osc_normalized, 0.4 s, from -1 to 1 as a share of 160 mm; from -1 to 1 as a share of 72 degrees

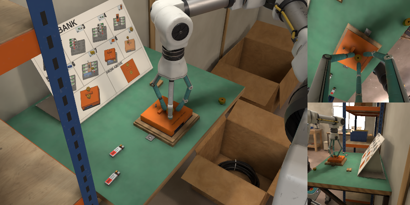R 437 -209 910, 0 0 -100, -100 7 0, 33, tips 0 -22 198, 21 12 199, -21 12 199. Camera 94 429 1582, 40 -63 -66, -85 -53 -1

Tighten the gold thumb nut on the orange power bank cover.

[0.009, -0.003, 0.089, 0.000, 0.000, 0.000, 0.52, 0.000, -0.016, 0.008, 0.000, 0.000, 0.000, -0.006, 0.001, 0.000]
